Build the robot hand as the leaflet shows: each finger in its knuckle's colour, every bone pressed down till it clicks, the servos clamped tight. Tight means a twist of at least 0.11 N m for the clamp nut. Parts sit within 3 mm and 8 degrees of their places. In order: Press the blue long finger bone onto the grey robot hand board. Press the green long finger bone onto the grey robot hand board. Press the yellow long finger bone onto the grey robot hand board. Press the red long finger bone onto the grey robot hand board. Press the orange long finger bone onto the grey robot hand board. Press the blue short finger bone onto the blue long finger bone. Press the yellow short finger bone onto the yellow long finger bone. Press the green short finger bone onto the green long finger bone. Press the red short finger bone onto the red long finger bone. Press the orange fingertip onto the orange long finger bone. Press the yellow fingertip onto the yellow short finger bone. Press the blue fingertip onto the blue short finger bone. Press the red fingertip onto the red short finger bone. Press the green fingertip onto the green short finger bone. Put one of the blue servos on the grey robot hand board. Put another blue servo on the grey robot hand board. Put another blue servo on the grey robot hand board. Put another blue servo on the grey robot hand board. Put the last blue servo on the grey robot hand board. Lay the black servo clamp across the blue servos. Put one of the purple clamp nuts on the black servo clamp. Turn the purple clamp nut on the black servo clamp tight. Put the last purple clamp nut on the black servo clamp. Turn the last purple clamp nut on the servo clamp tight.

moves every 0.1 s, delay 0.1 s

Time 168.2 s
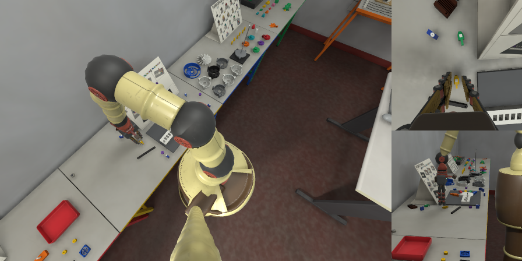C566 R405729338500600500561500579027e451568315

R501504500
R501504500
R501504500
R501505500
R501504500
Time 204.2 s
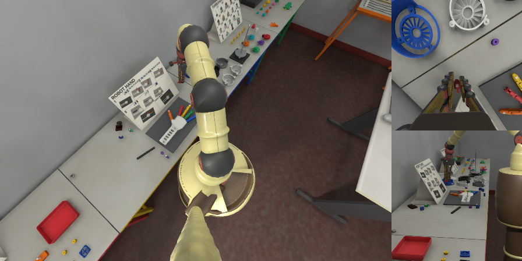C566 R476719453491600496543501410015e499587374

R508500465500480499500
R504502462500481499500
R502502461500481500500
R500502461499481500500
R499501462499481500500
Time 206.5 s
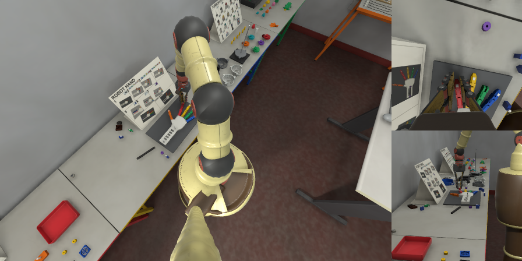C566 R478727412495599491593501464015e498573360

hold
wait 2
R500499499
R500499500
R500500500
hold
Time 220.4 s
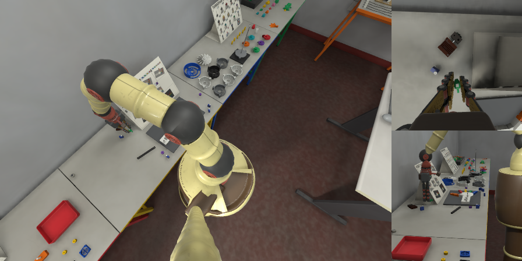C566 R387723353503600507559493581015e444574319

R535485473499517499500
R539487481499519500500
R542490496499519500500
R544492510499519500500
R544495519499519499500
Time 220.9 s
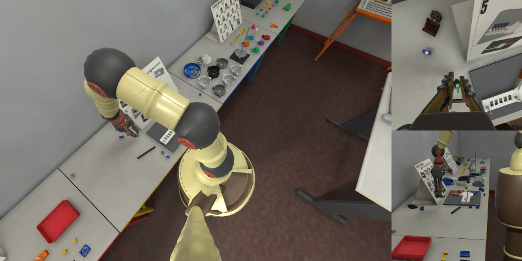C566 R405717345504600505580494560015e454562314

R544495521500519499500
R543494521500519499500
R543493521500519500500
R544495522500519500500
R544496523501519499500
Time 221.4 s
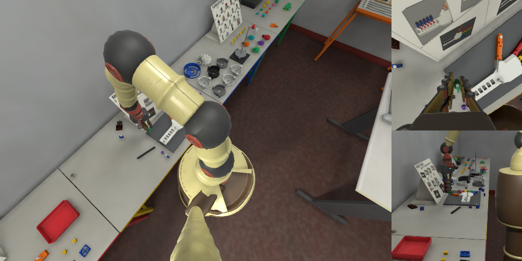C566 R426715355505600502595495530015e466557320

R545497524501519499500
R544498524500518499500
R543500524500518499500
R541501525500518499500
R540502526501518499500
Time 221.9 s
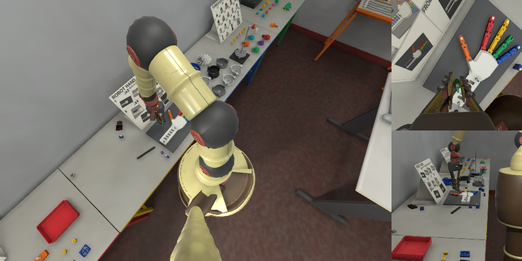C566 R448715367506600500600494498015e477555327

R540503527501518500500
R541503526501518500500
R541501526500518500500
R541501526500518499500
R540502528500518499500
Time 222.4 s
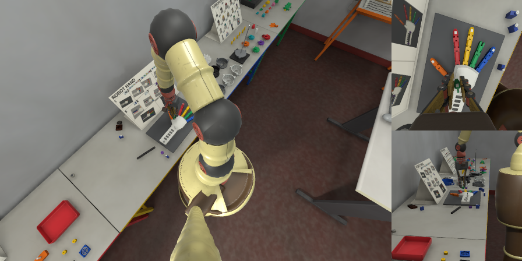C566 R468716380505600497594495467015e488556336

R541503528501518499500
R541502528501518499500
R541503526501517499500
R541506525500516498500
R539512522500515498500
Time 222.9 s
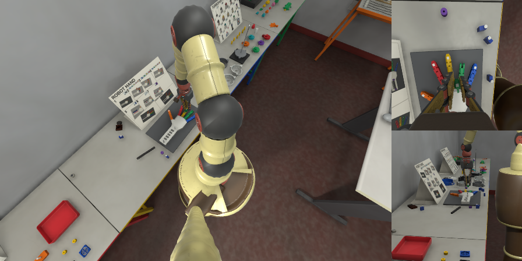C566 R488719393504600496579494440015e499559344

R535516519500513499500
R523518511501508499500
R510516504
R501509499
R498502499501500500500
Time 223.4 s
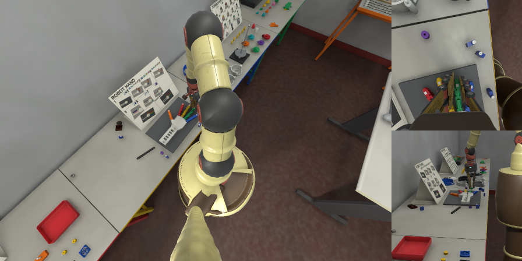C566 R500727399505600494569493428015e506566353

R499498500
hold
hold
hold
hold
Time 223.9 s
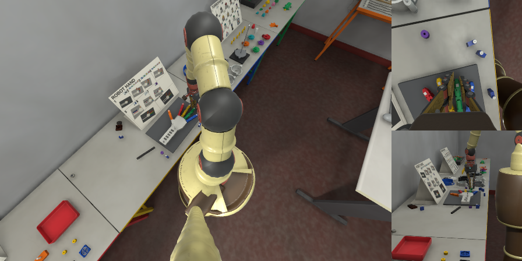C566 R500728400504600495569493428015e506567353

R499498498
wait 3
R500499499
hold
R499500499
hold
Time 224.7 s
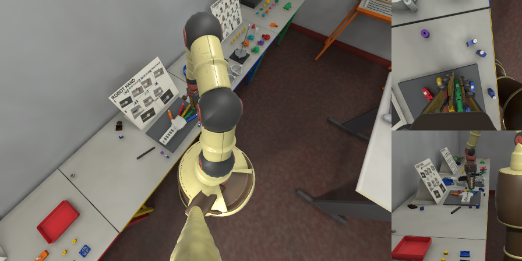C566 R500728399504600495569493428015e506567353

R500500499
R500500500
hold
hold
hold
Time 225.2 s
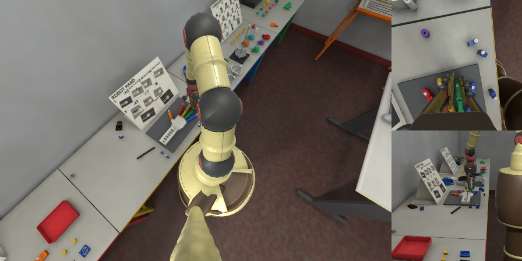C566 R499728400504600495569493428015e506567354

hold
hold
R501498499
hold
R501498500
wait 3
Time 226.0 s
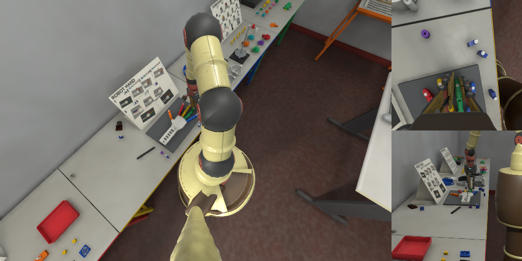C566 R500728400504600495569493428015e506567354

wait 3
R501498499
R501499499
hold
R500500499
R500501499
R500502498
hold
R500500498
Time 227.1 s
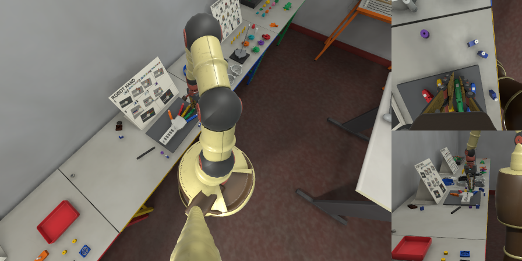C566 R500729400504600495569493428015e506568355

R500500499
R500501499
R500501499
R500501498
R500501498
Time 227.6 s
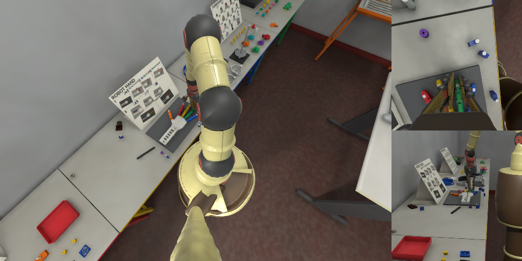C566 R500731400504600495569493428015e506569355

R500501499
hold
R501500499
R501501499
R501502498
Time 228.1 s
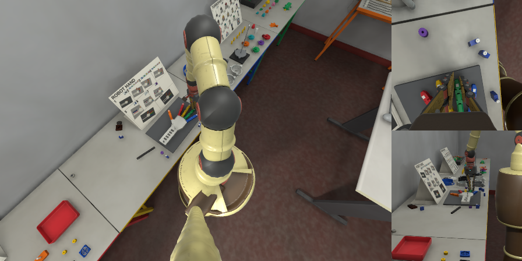C566 R500731400504600495569493428015e506570356

R500498499
hold
hold
hold
hold
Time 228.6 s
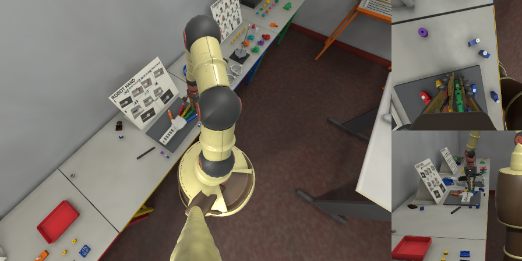C566 R500731400504600495569493428015e506570356

hold
R501498499500500500515
R501498499500500500510
hold
hold
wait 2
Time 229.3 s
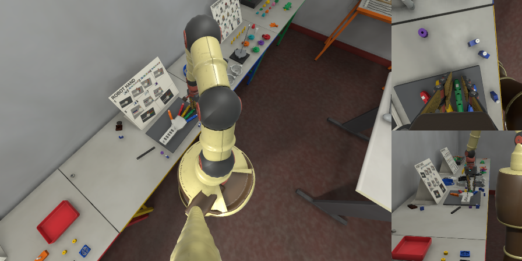C566 R500731400504600495569493428025e506570356

hold
hold
R500486500
R503475501500498500500
R517473504501493501500
R532482505501487502500
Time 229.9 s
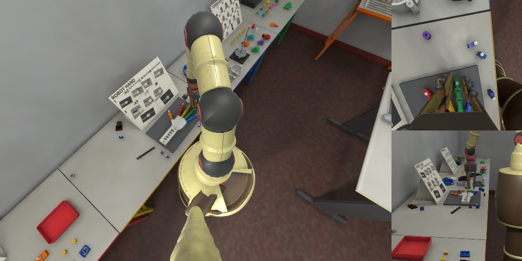C566 R501726400504600495570493429025e506566353

R543491508502484503500
R544496509502483503508
R540500507502484502500
R532502506502487501500
R520507503502492500500
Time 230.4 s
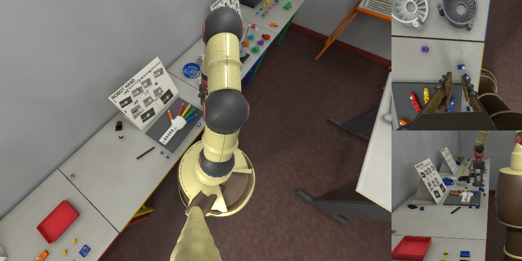C566 R520723405500600499587499451027e519563352

R510510501501496500500
R503508499
hold
hold
hold
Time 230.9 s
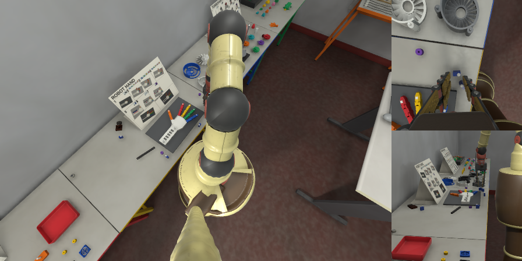C566 R524727405500600500589500455033e522566354

hold
hold
R500500499
R500501499
R501502499
R501502500
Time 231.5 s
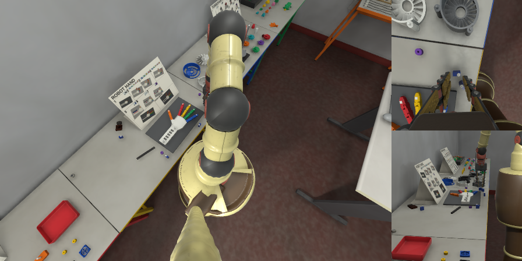C566 R524727405500600500589500455033e522566355

R501503499
R500503499
R500503498
R500503499
R500504499
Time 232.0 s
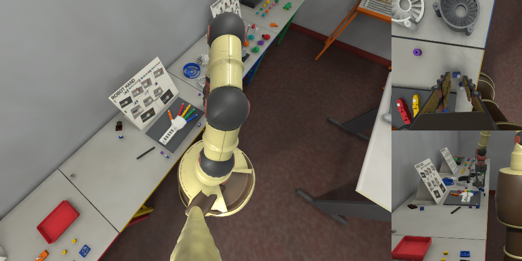C566 R524730406500600500589500455033e523568356

R500503499
R500503499
R500502499
R500502498
hold
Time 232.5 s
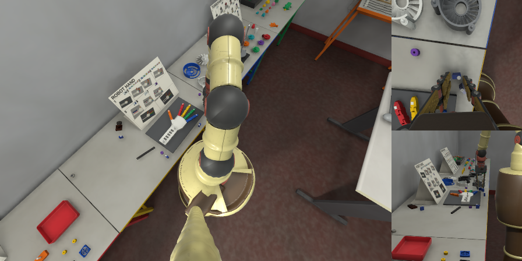C566 R524732406500600500589500455033e523570357

hold
hold
R500498499500500500467
hold
hold
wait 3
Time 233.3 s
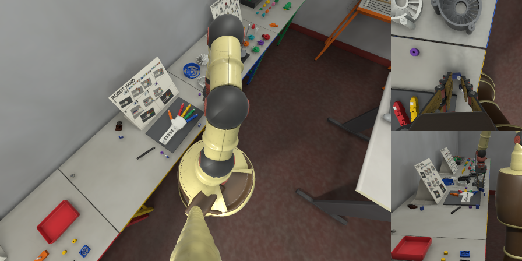C566 R524732406500600500589500455023e523570357

hold
hold
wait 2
R500485498500497500500
R499472497500493500500
R493467495501487500500
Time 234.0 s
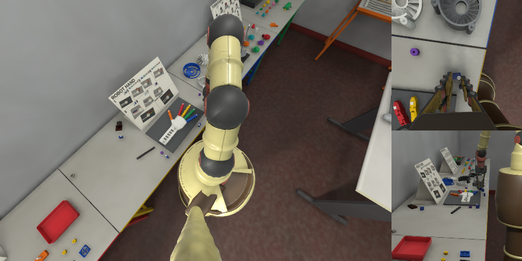C566 R524731405500600500590500456022e523569356

R487474489500483500500
R483483485499480499500
R482489485499480500500
R482493485500480500500
R483493485500480500500
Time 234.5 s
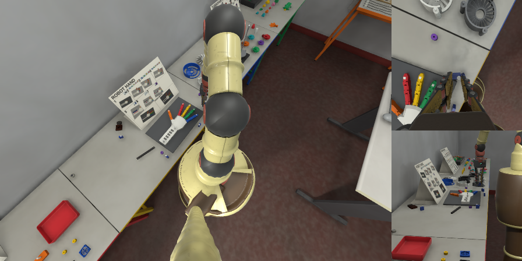C566 R518720401501600500599499484022e518560349

R483493484500479500500
R482493484500480501500
R482493484500480501500
R482492485500480500500
R482492485500480500500
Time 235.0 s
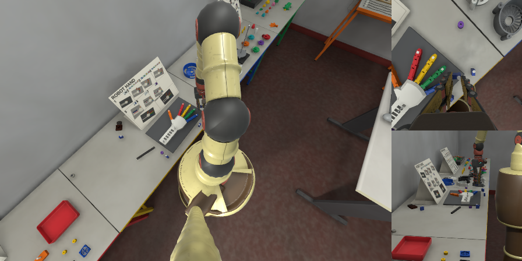C566 R509717394500600501598500519022e514556344

R482492485500480500500
R482493484499480500500
R482493484499480500500
R482494483499480500500
R482495483500479501500
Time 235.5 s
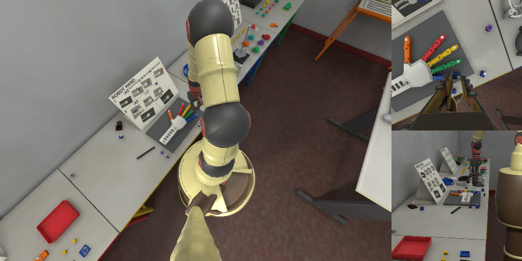C566 R500714387501600500585499552022e508553339

R482496482500480501500
R482498482500480501500
R482497483500480500500
R482498483500480500500
R482498483500480500500
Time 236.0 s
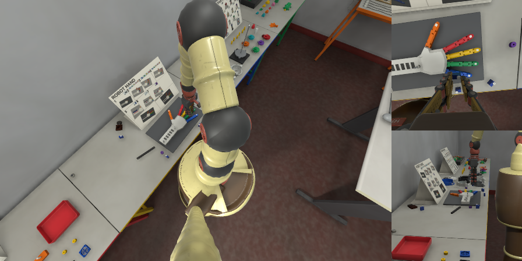C566 R491713379501600501562499578022e504550334

R482498482499480501500
R483497482499480501500
R483497482500480501500
R483497483500479500500
R482498482500479500500
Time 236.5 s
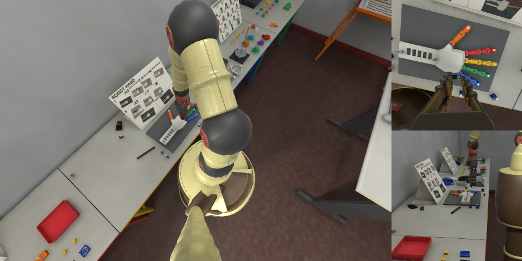C566 R482713370500600500531499595022e499549329

R482497483500480500500
R482497483500480501500
R483497483499480501500
R484498482499480500500
R484498483499480500500
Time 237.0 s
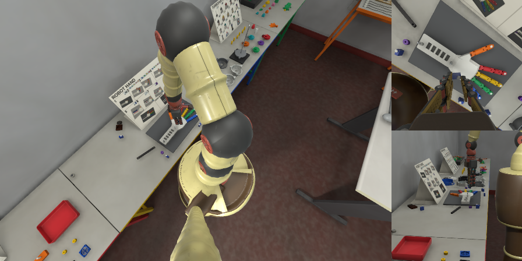C566 R473712362500600501495499600022e494547325

R483498483500480501500
R483498484500480501500
R484499483500480500500
R484501483499480500500
R484503482499480500500
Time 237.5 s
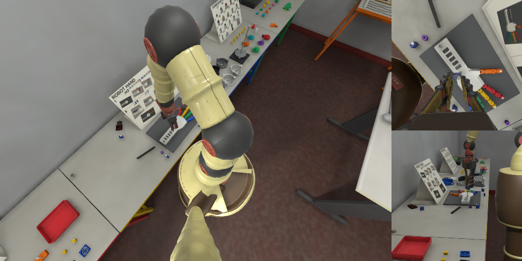C566 R464712354501600501461499592022e489547320

R484504482499480501500
R484504482500480501500
R485505483500479501500
R485505483500480500500
R486509485499482500500
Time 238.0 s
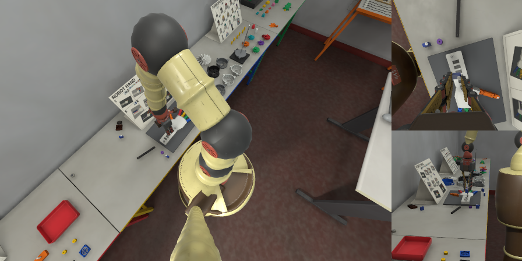C566 R456714345501600501431500573022e483548317

R488512488499485500500
R493515493499491501500
R497516498500496501500
R501515500
R501513500
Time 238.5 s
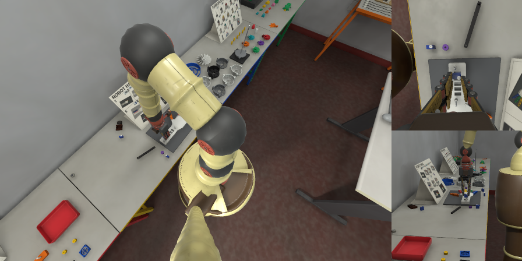C566 R451721340501600500417501556022e476553318

R501507500
hold
hold
hold
hold
